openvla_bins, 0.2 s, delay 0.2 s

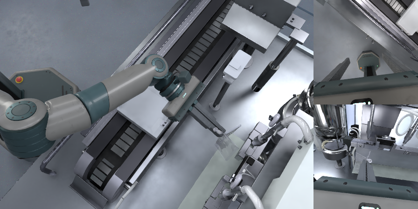R 178 76 819, 74 65 19, -59 75 -29, 2. L -228 -375 895, -1 35 94, 15 93 -35, 128. Camera 1053, 1 -36 -93

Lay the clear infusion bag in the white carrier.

120 121 126 138 116 132 11 128 128 128 128 128 128 255
